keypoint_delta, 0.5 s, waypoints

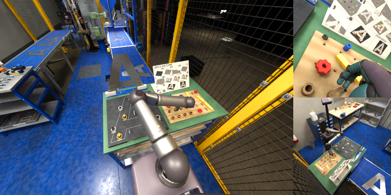R 268 703 543, 0 100 0, -1 0 100, 33, tips 15 23 124, 23 71 125, 6 71 125, -10 40 66, -21 39 59. Base. Camera 759, 0 72 69, 100 0 0

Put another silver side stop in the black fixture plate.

R500507500499500520499500479t500511500i500490500m500488500r500500500l500500500 B500500500
